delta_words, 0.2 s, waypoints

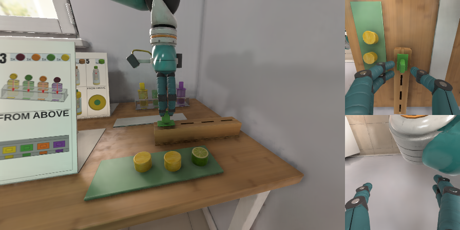R 217 -213 -315, 22 97 6, -21 -1 98, 126, tips 0 -75 146, 12 74 147, -12 74 147. L -20 110 302, 0 100 0, -15 0 99, 33, tips 0 26 145, 12 -25 147, -12 -25 147. Base. Head 52 24. Camera 217, 0 41 91, 100 0 0

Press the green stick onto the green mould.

R right 0i500500500m500500500 L right 1 down 28 near 1 ccw 1 close 1t500500500i500500500m500500500 B500500500
